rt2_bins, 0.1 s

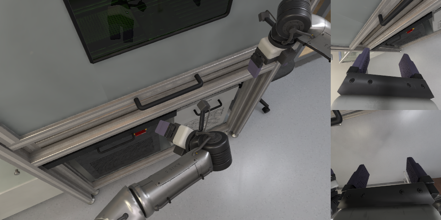R 602 -155 1183, 0 0 -100, 0 -100 0, 94. L 563 180 1092, 74 33 -58, -33 -58 -75, 74. Camera 294 307 1765, 45 -19 -87, -42 -91 -2

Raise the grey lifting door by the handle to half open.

0 128 128 128 128 128 128 0 132 123 124 136 120 120 59
